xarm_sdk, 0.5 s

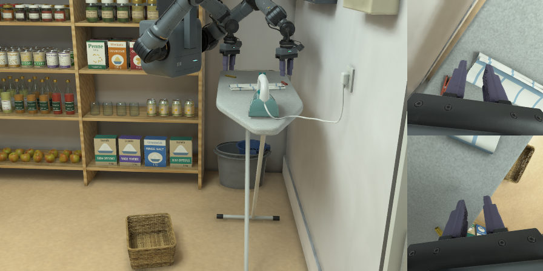R 256 119 960, -3 -4 -100, -32 -94 5, 30. L 549 169 961, 2 4 -100, -50 -86 -4, 30. Base. Camera 1482 -1874 1383, -54 78 -32, 82 57 1
right.set_servo_cartesian([255.8, 118.7, 959.6, 177.3, 0.6, -19.0])
right.set_gripper_position(268)
left.set_servo_cartesian([549.1, 168.7, 960.8, -177.5, -0.1, -30.2])
left.set_gripper_position(268)
base.move(0.0, 0.0, 0.0)

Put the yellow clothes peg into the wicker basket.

right.set_servo_cartesian([235.9, 140.2, 958.1, 179.9, 0.3, -4.6])
left.set_servo_cartesian([545.4, 180.6, 957.3, -180.1, 0.3, -39.8])
